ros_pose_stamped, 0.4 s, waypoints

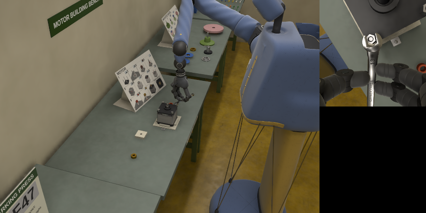R 524 -158 123, -9 2 -100, 73 -68 -8, 6, tips 0 -16 159, 15 13 161, -15 13 160. Base. Camera 417 1676 1319, 11 -82 -56, -99 -14 0
pose: {position: {x: 0.5244, y: -0.1584, z: 0.1230}, orientation: {x: -0.915, y: -0.402, z: 0.035, w: 0.028}}
gripper: {position: 0.0060}
thumb: {thumb_x: 0.0000, thumb_y: -0.0158, thumb_z: 0.1588}
index: {index_x: 0.0152, index_y: 0.0127, index_z: 0.1607}
middle: {middle_x: -0.0152, middle_y: 0.0127, middle_z: 0.1604}
base: {forward: 0.0000, left: 0.0000, turn_left: 0.000}

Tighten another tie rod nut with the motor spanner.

pose: {position: {x: 0.5219, y: -0.1567, z: 0.1205}, orientation: {x: -0.915, y: -0.402, z: 0.016, w: 0.008}}
gripper: {position: 0.0000}
thumb: {thumb_x: 0.0000, thumb_y: -0.0050, thumb_z: 0.1518}
index: {index_x: 0.0152, index_y: 0.0038, index_z: 0.1562}
middle: {middle_x: -0.0152, middle_y: 0.0039, middle_z: 0.1550}
base: {forward: -0.0003, left: -0.0004, turn_left: 0.000}
